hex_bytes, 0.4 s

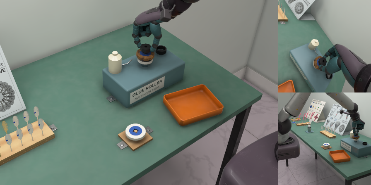R 45 642 936, 1 100 -1, -91 1 43, 16, tips 16 25 125, 15 67 126, 7 45 63, -10 42 56, -22 42 51. Camera 791, 3 66 75, 100 -4 0

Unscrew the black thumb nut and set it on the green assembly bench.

7FD8017F38087FD2C2FD97EF8017FE8008008008008008008028147F0800800800
